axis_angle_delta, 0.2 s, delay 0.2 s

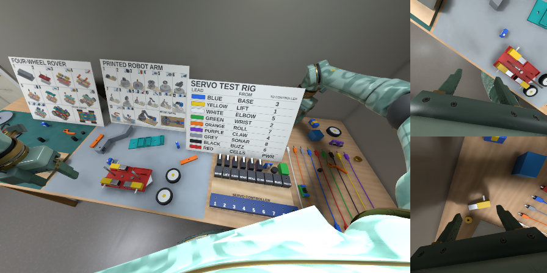R 513 -534 75, 0 0 -100, -97 -25 0, 78. L 383 364 146, 0 0 -100, 2 -100 0, 73. Base. Camera 133 -18 535, 60 -15 -78, -24 -97 0

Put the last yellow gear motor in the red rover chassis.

right position: 0.0 0.0 -1.8; rotation: -0.07 -0.57 -0.82 0.3
left position: 0.0 0.0 0.0
